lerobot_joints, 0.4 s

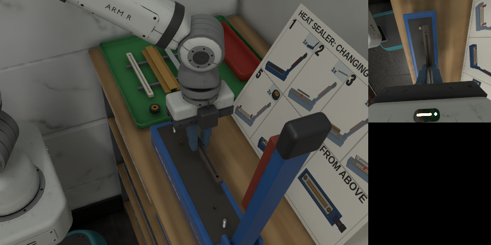R joints 30 7 114 0 59 67, 429 -209 121, 0 0 -100, 99 -11 0, 13. Torso joints 380. Base. Camera 157 -687 717, 32 63 -70, 89 -46 -1
{"j1.pos": 29.5, "j2.pos": 7.2, "j3.pos": 113.7, "j4.pos": 0.0, "j5.pos": 59.2, "j6.pos": 66.7, "grip.pos": 12, "t1.pos": 380.0, "forward.pos": 0.0, "left.pos": 0.0, "turn_left.pos": 0.0}

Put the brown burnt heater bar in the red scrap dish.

{"j1.pos": 16.8, "j2.pos": 10.2, "j3.pos": 109.9, "j4.pos": 0.3, "j5.pos": 60.0, "j6.pos": 79.2, "grip.pos": 0, "t1.pos": 380.0, "forward.pos": 0.1, "left.pos": 0.0, "turn_left.pos": 0.0}
